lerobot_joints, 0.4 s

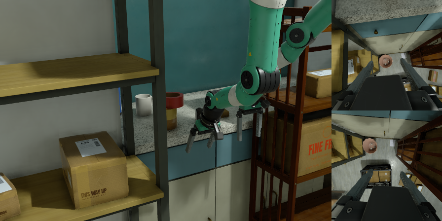R joints -27 35 20 0 -55 27, 335 -29 37, 0 0 -100, 0 -100 0, 80. L joints 0 -5 75 0 -41 0, 330 202 40, 48 0 -88, 0 -100 0, 80. Torso joints 620. Base. Camera -781 847 604, 86 -40 -31, -43 -90 -3
{"right_j1.pos": -26.7, "right_j2.pos": 35.1, "right_j3.pos": 19.9, "right_j4.pos": 0.0, "right_j5.pos": -55.0, "right_j6.pos": 26.7, "right_grip.pos": 100, "left_j1.pos": 0.0, "left_j2.pos": -5.4, "left_j3.pos": 74.8, "left_j4.pos": 0.0, "left_j5.pos": -40.7, "left_j6.pos": 0.0, "left_grip.pos": 100, "t1.pos": 620.4, "forward.pos": 0.0, "left.pos": 0.0, "turn_left.pos": 0.0}

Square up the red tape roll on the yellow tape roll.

{"right_j1.pos": -26.6, "right_j2.pos": 36.0, "right_j3.pos": 18.1, "right_j4.pos": 0.0, "right_j5.pos": -54.0, "right_j6.pos": 26.7, "right_grip.pos": 100, "left_j1.pos": 0.0, "left_j2.pos": -5.3, "left_j3.pos": 74.7, "left_j4.pos": 0.0, "left_j5.pos": -40.7, "left_j6.pos": 0.1, "left_grip.pos": 100, "t1.pos": 620.4, "forward.pos": 36.2, "left.pos": 13.1, "turn_left.pos": -0.9}
